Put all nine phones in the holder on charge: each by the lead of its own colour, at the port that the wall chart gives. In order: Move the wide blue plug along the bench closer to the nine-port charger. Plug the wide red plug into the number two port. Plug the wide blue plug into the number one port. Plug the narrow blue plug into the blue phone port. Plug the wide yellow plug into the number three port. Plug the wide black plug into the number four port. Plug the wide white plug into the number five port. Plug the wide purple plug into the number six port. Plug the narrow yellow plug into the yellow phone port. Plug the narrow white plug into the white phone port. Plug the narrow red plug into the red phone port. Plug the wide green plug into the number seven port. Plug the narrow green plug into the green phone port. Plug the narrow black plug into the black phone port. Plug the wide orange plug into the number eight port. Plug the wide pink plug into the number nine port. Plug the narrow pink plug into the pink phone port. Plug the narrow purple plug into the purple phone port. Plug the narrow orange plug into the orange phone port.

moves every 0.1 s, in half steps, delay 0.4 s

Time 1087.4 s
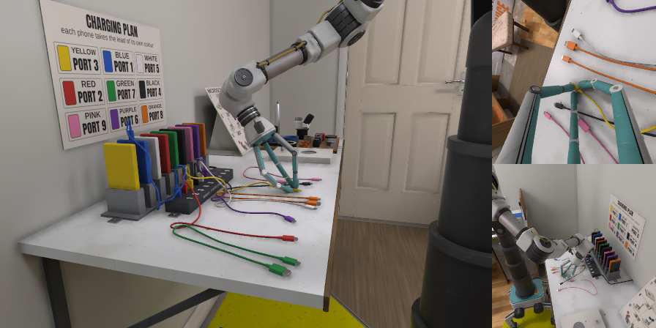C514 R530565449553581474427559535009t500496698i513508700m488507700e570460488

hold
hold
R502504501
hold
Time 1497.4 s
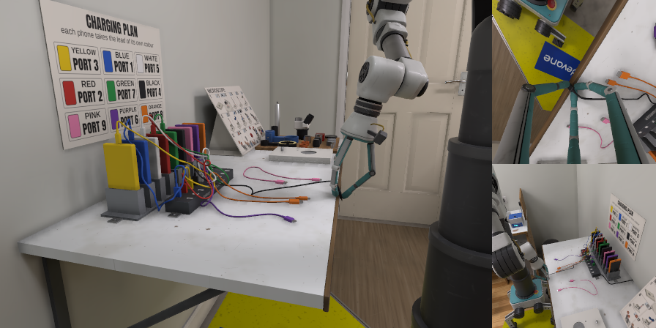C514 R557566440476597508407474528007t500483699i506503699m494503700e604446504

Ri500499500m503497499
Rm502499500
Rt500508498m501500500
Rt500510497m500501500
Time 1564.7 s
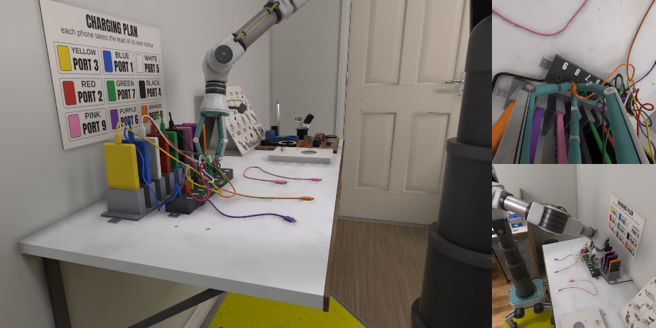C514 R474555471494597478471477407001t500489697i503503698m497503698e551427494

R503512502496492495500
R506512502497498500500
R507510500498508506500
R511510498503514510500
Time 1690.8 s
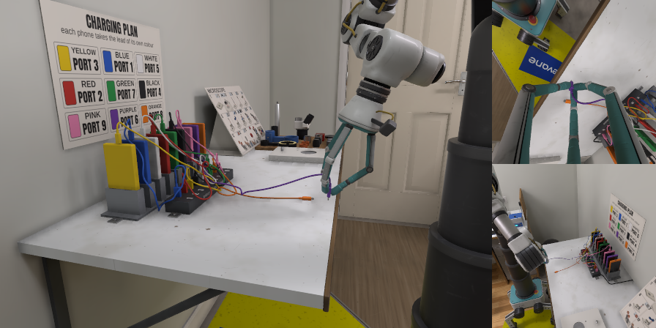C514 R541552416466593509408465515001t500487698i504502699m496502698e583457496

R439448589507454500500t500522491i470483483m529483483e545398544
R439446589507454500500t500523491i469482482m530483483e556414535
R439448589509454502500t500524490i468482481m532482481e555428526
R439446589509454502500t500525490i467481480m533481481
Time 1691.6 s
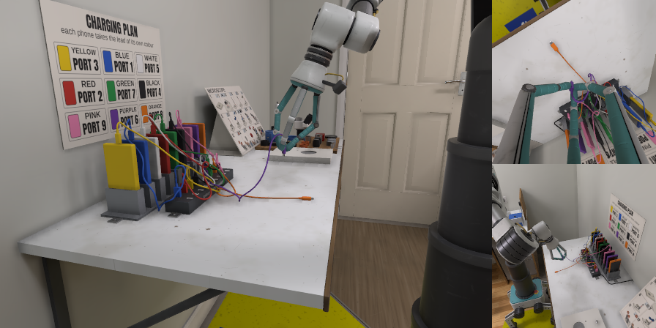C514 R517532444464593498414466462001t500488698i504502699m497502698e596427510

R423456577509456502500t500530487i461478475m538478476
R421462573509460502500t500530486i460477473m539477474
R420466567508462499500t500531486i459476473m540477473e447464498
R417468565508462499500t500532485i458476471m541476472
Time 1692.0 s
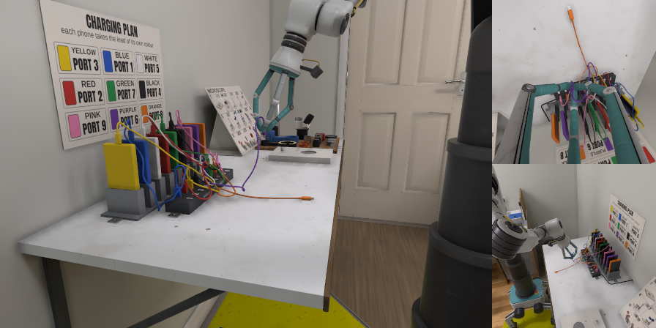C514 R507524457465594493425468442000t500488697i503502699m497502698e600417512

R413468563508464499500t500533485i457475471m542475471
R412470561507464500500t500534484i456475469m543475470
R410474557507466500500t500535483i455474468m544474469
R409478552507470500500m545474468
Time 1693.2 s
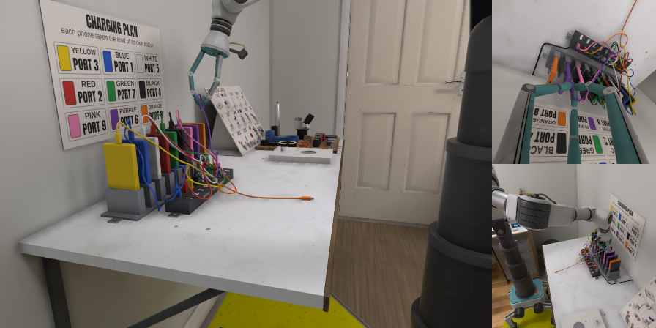C514 R461512486472595485471476407000t500489697i503502699m497502698e568408505

R499526502
hold
hold
hold
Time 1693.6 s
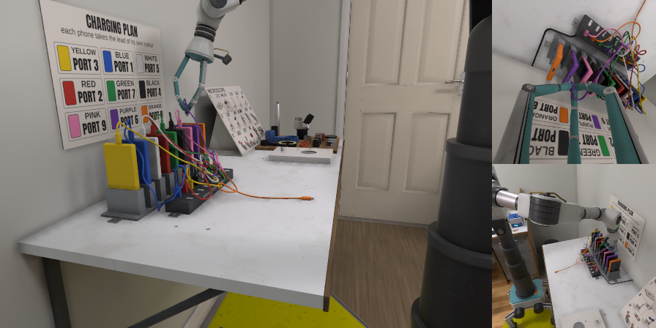C514 R453518488472595484473477407000t500489697i503502699m497502698e560412501

hold
hold
hold
R504500498
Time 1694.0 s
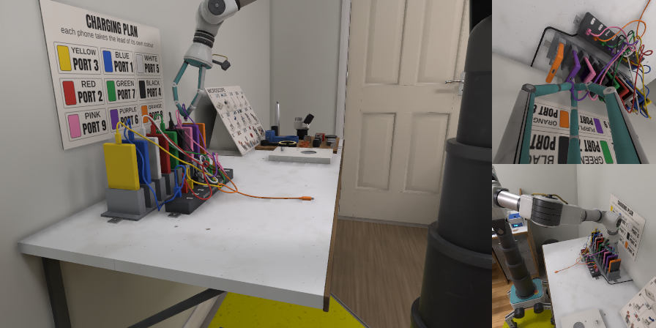C514 R453519488472595485473477406000t500489697i503502699m497502698e559412501

hold
hold
R503500500
hold
hold
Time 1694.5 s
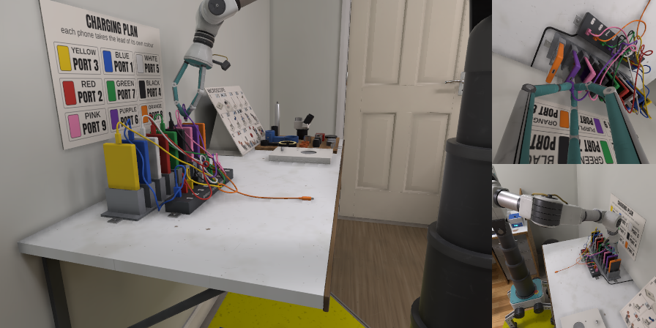C514 R453519487472595485473477407000t500489697i503502699m497502698e560412501

R503502500500498497500
R503506500501496496500
R502510501500494493500
R502514501500492493500
R502512501
hold
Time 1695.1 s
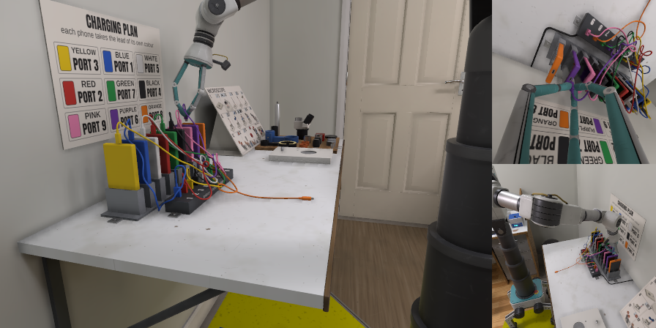C514 R453520487473595484474477406000t500489697i503502699m497502698e559413501

R503502500
Re486498492
hold
hold
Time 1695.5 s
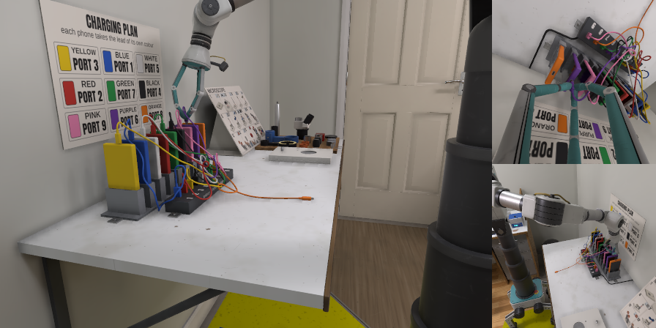C514 R454522488477596484476478405000t500489697i503502699m497502698e556414499

hold
hold
hold
R504504501501496498500
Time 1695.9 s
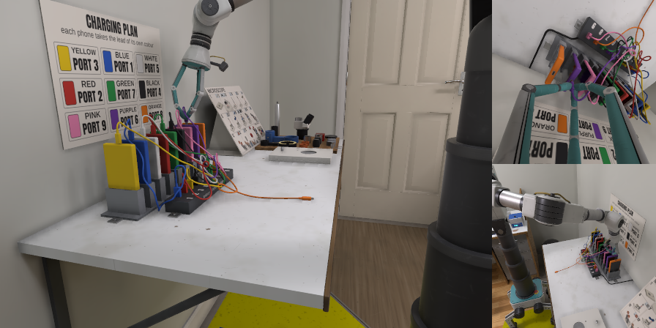C514 R453521488477596484476478405000t500489697i503502699m497502698e556413499

R503508502500494497500
R503510502498492499500
R503510502496492499500
R506508502496498502500
R506508502496504502500
R507508500502512504500
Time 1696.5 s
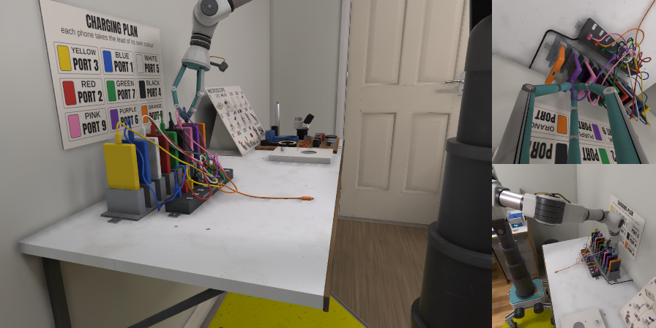C514 R454522488478596483478478405000t500489697i503502699m497502698e555414499

R505508496506514505500
R505508494510514503500
R504508495510510497500
R502508497505502496500
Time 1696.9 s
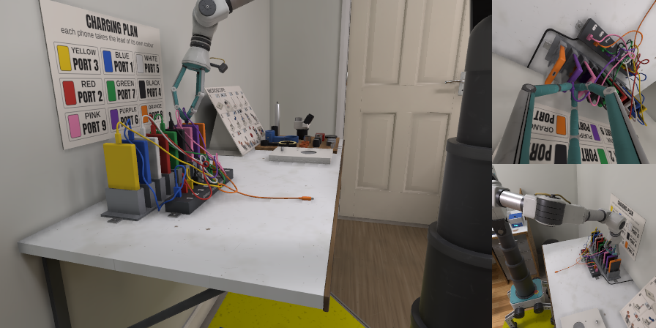C514 R454522488477595481479476405000t500489696i503503699m497503698e556414499

R502508501499494494500
R505508504495492496500
R505506504494494498500
R506508502494496501500
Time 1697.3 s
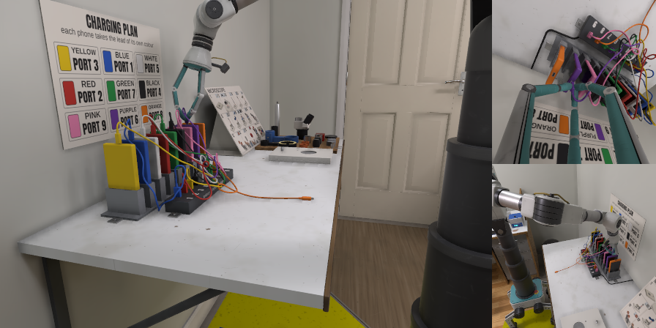C514 R454522488475596488473481406000t500490696i503503699m497503698e556413499

hold
hold
R504506501500500500500
hold
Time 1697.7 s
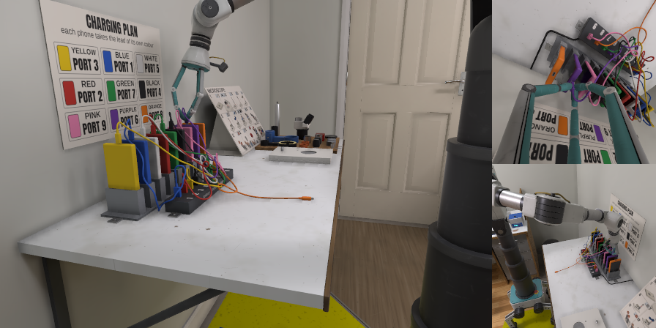C514 R453522488477596484476479405000t500490696i503503699m497503698e555414499

R504508501
R506510499500498497500
R504512501500494497500
R504514501497492498500
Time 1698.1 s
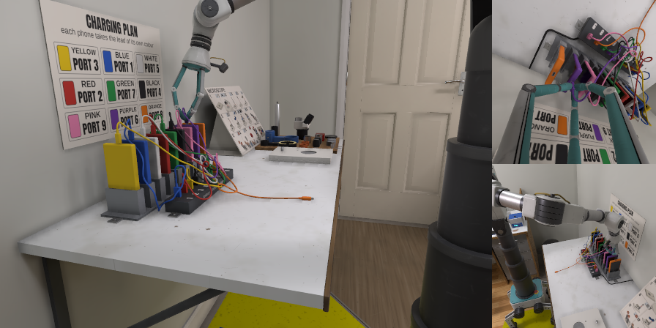C514 R453522488477596484477478405000t500490696i503503699m497503698e556414499

R506516502494492498500
R508516503494498501500
R510516503495506504500e500506500
R513514500501512506500i455472467
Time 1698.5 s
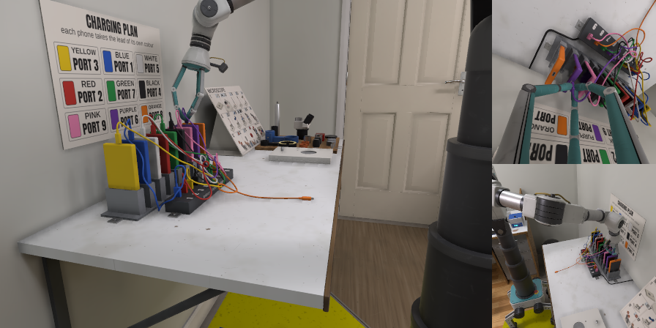C514 R453522488478596483479478405000t500490696i503503699m497503698e555414499

R511514496508514506500
R508514493513512500500
R505514494512510497500
R504514498506502492500
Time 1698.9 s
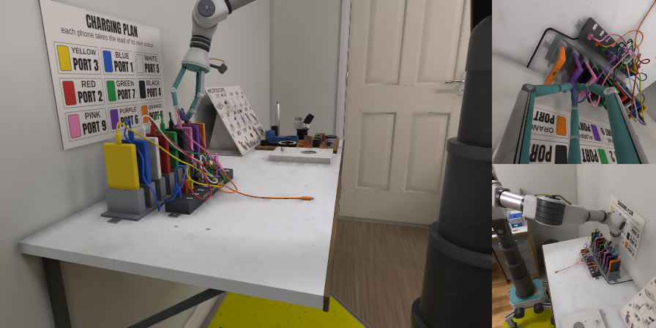C514 R453523488476595480479475405000t500491696i503503699m497504698e556414499

R506514502499496494500
R506514505494492495500
R508514503493494500500
R508512503494496501500t500532485
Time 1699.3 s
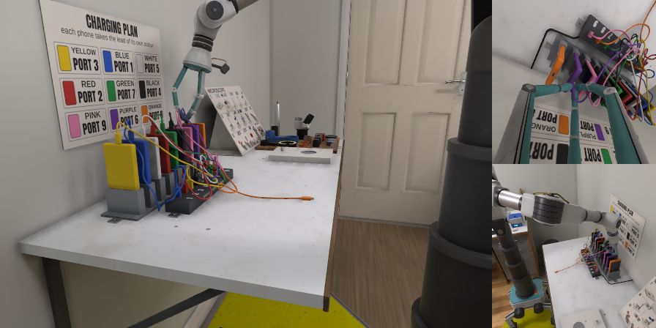C514 R453523488474596488473481406000t500491695i503503699m497504698e556412499

hold
R507512500
hold
hold
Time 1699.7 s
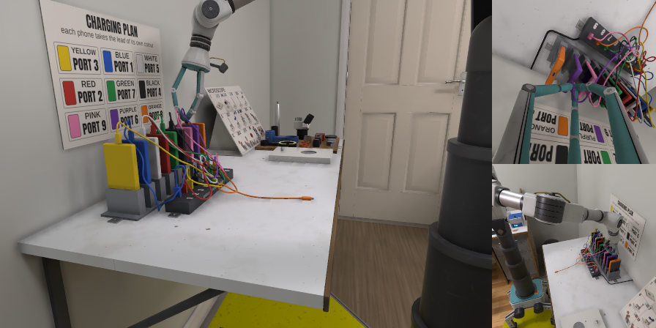C514 R453523488476596485476479405000t500491695i503504699m497504698e555413499

R507508500497500500500
R506504502496500502500
R506500502496500505500
R506498502495500506500
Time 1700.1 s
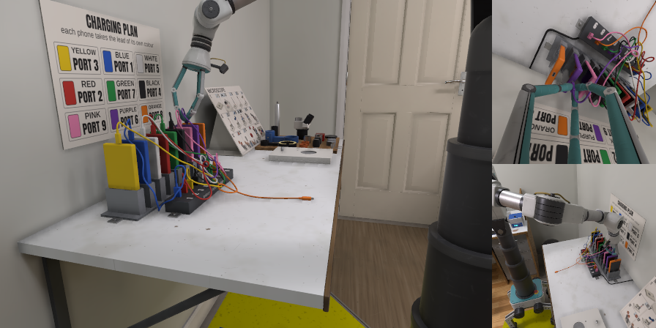C514 R453523488476596484477479405000t500491695i503504699m497504698e555413499

R504498501
hold
hold
hold
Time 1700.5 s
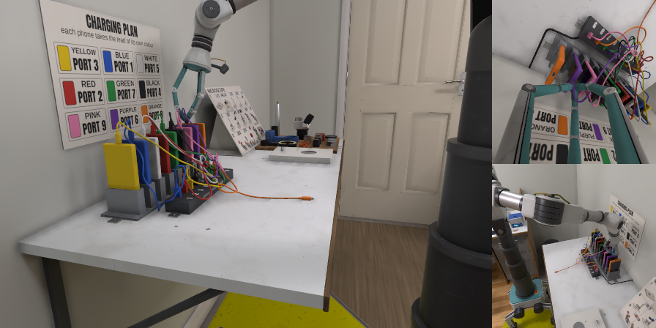C514 R454523488474595483477477405000t500491695i503503699m497504698e557414500

hold
hold
hold
R503502502
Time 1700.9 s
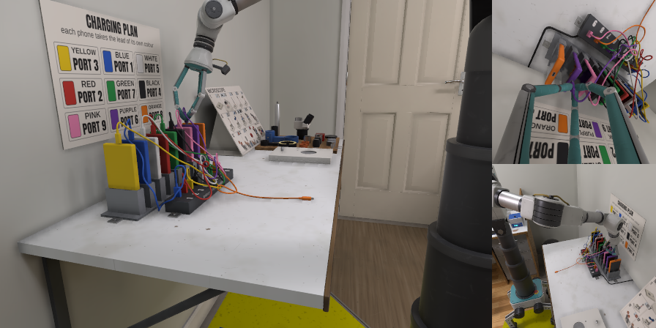C514 R454522488473594481478475406000t500491695i503503699m497504698e558414500

R503504502
hold
R503504500
R503504500
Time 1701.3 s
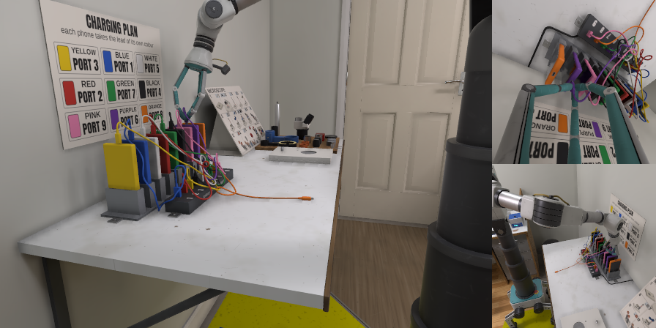C514 R454522488473594481478475406000t500491695i503503699m497504698e558414500

hold
hold
R503506500500496500500
R504510501500490497500
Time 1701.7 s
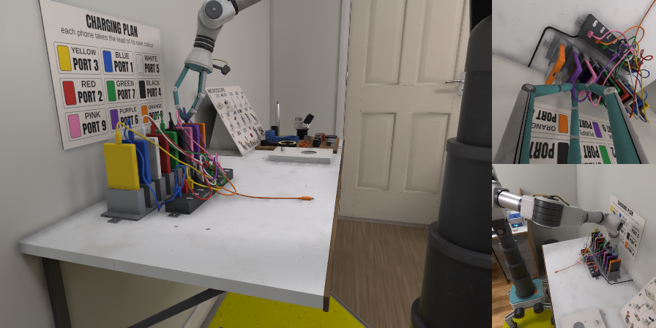C514 R454522488473594481478475406000t500491695i503503699m497504698e558414500

R503512502497486498500
R503514502494486498500
R506514505494498501500
R509514502495508504500e503502500
R510512500502518507500
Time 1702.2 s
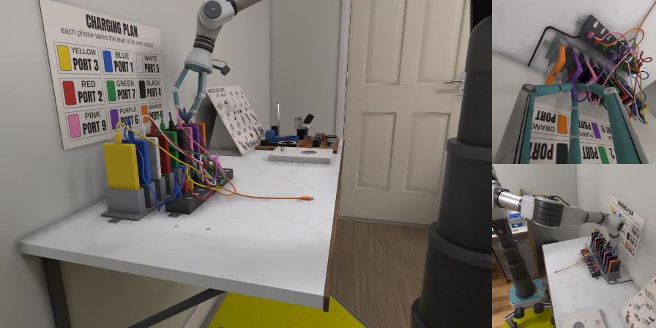C514 R454523488474595480482475405000t500491695i503503699m497504698e557415500

R509512494508522506500
R506512492513522500500
R505510494512516497500
R502510497506504495500
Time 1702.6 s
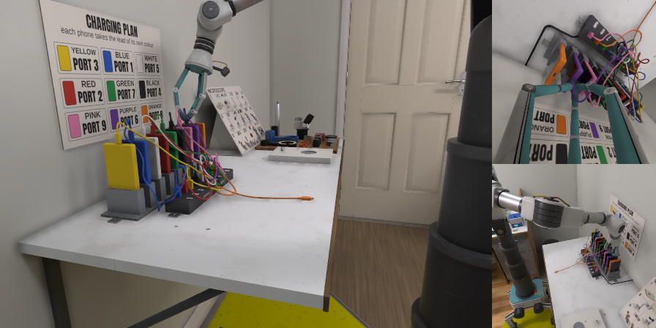C514 R454523488471593479479473406000t500491695i503504699m497504698e558415500

R503510502499492494500
R504510505494488495500
R505510504491488498500
hold
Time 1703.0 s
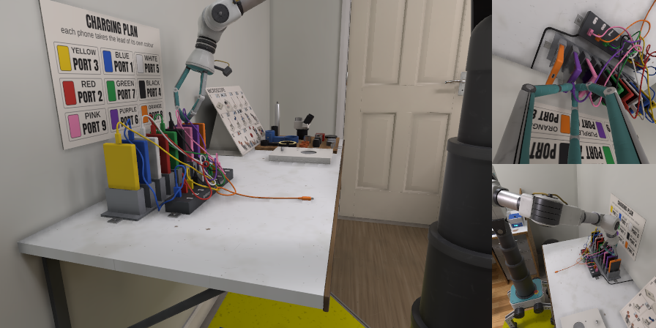C514 R454523488471595487472479406000t500491695i503504699m497504698e558412501

hold
R506510502
hold
hold
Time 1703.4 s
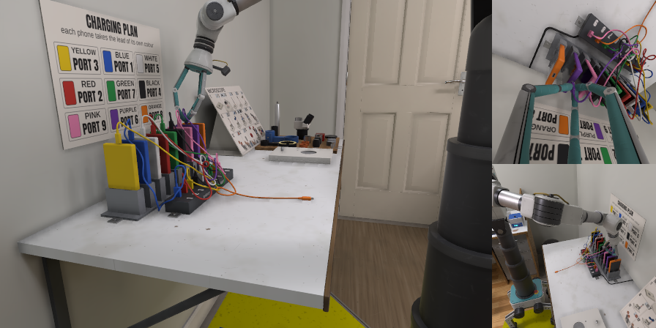C514 R454523488472594482477475406000t500491695i503504699m497504698e558414500

R505512504500496497500
R504512505500492497500
R505514506497488498500
R505516506494490498500
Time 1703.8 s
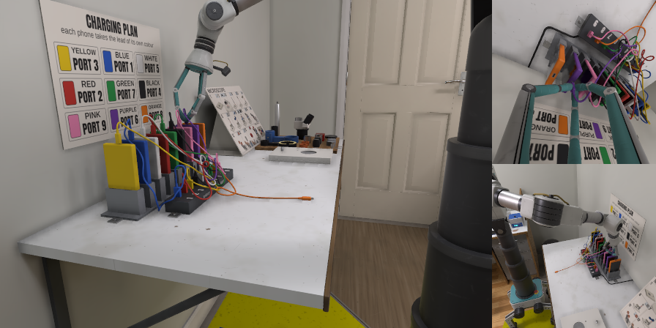C514 R454523488472594482478475406000t500491695i503504699m497504698e558414500

R508516506493498500500
R509516504495508504500
R512516501504514505500
R511516498509518504500e505486504
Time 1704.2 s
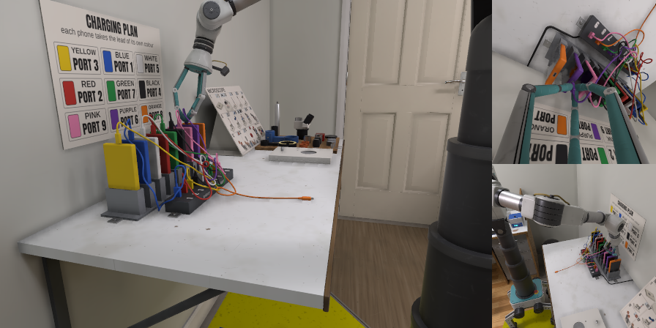C514 R453523489474594479482474405000t500491695i503504699m497504698e557415499

R509514494513516500500
R505514496511512496500
R503514500505502494500
R505514504499494494500
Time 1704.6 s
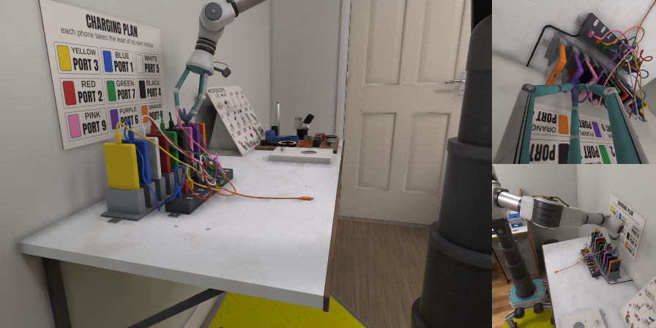C514 R454523489470594481478474406000t500491695i503504699m497504698e559414501

R506514505495490496500
R506514505493492500500
hold
hold
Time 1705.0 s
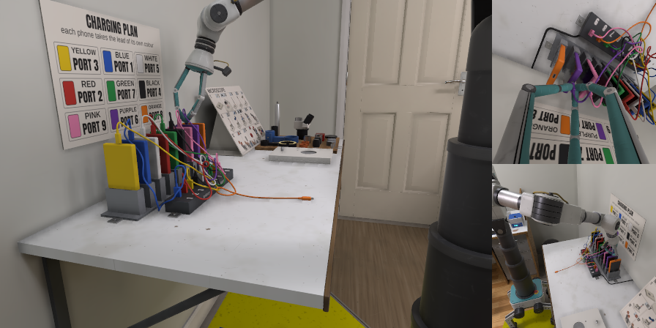C514 R454524488472595485475478406000t500491695i503504699m497504698e557412500

hold
hold
R503506502500496497500
R502498501499492494500
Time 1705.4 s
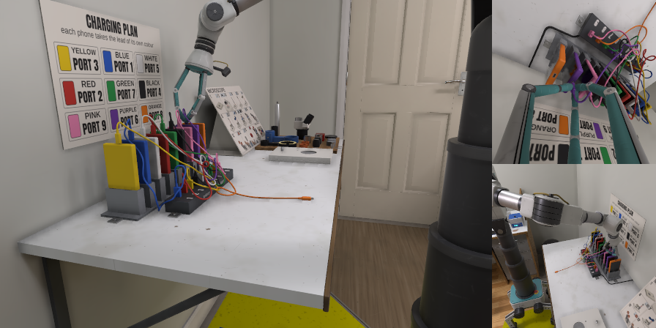C514 R453523488472594482478475406000t500491695i503504699m497504698e557413500

R500496500
hold
hold
hold
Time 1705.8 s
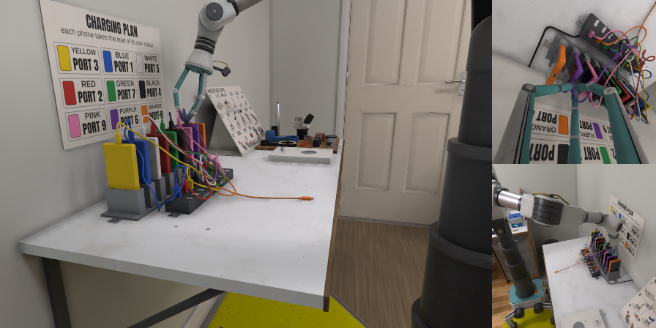C514 R453523488474595481480475405000t500491695i503504699m497504698e557413500

hold
hold
R502498501
hold
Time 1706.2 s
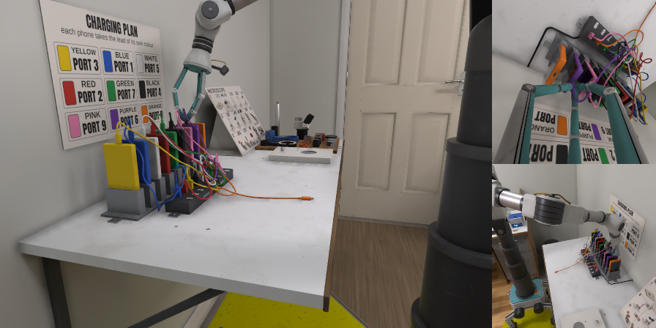C514 R453523488475595481480475405000t500491695i503503699m497504698e556413499

hold
R503498500
hold
hold
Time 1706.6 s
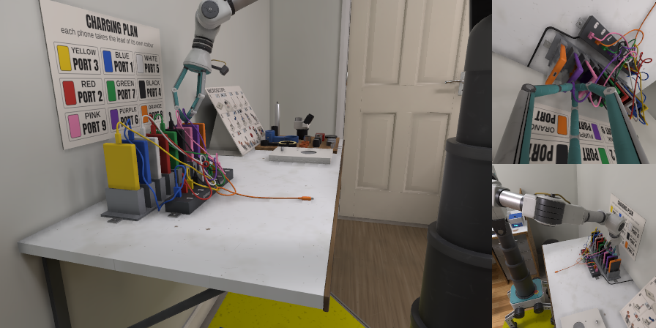C514 R453523488475595481480475405000t500491695i503503699m497504698e556413499

hold
hold
hold
R503504500
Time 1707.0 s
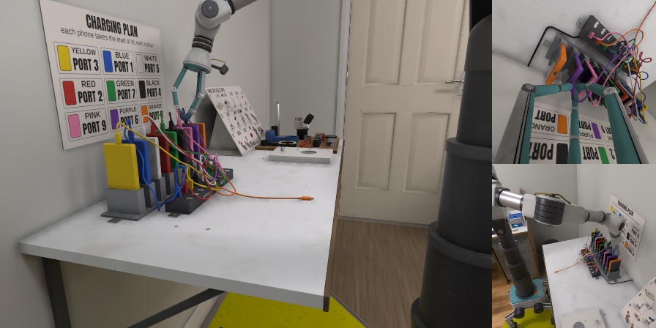C514 R453522488475595481480475405000t500491695i503503699m497504698e556413499

R503506500
R503508500
hold
hold
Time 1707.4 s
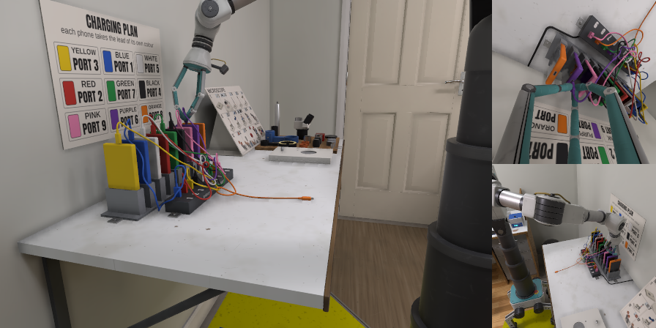C514 R453522488475595481480475405000t500491695i503503699m497504698e556413499

hold
R503500500
R503496500
R504494501
hold
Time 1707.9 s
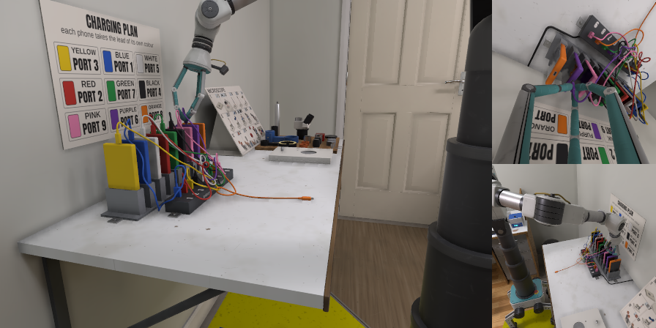C514 R453523488475595481480475405000t500491695i503504699m497504698e556413499

R507500500
R506504499500498500500
R504508501498496499500
R504510501498492499500
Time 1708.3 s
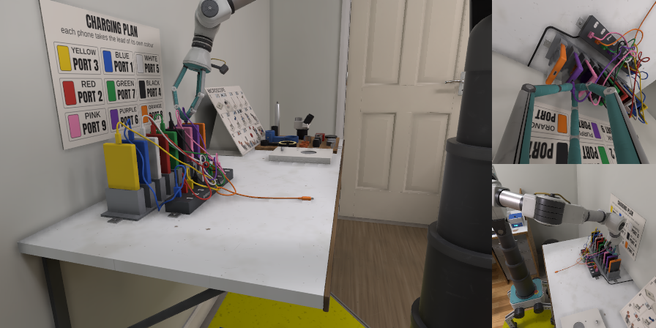C514 R453522489475595481480475405000t500491695i503503699m497504698e556413500

R503512502497490498500
R505514504497490498500
R505514504496498499500
R506514502498506503500
